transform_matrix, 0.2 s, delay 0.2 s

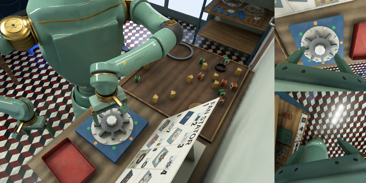R 247 -350 663, 0 0 -100, -50 -87 0, 110. L 484 -50 913, 0 0 -100, 1 -100 0, 98. Base. Camera 863 -155 1491, -57 33 -75, 48 88 1
right matrix: 0.868 -0.497 -0.003 0.247 -0.497 -0.868 0.001 -0.350 -0.004 0.000 -1.000 0.663; gripper: 0.110
left matrix: 1.000 0.013 -0.004 0.484 0.013 -1.000 -0.004 -0.050 -0.004 0.004 -1.000 0.913; gripper: 0.098
base: 0.000 0.000 0.000

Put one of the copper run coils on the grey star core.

right matrix: 0.868 -0.497 -0.003 0.247 -0.497 -0.868 0.001 -0.350 -0.003 0.001 -1.000 0.664
left matrix: 1.000 0.030 -0.004 0.482 0.030 -1.000 -0.003 -0.041 -0.004 0.003 -1.000 0.914
